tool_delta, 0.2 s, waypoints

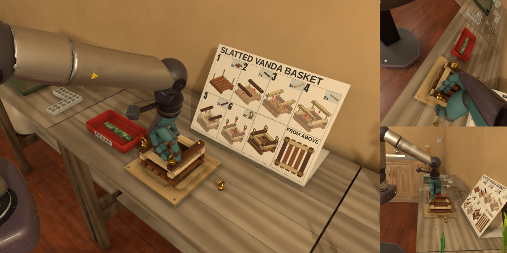R -53 555 594, 35 89 -29, -60 45 66, 37, tips 16 21 124, 23 73 125, 6 73 125, -10 40 66, -21 40 59. Base. Camera 672, 0 61 79, 100 1 0

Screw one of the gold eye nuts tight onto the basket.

R500500500500500500492t499504500i500496500m500495500r500500500l500500500 B500500500
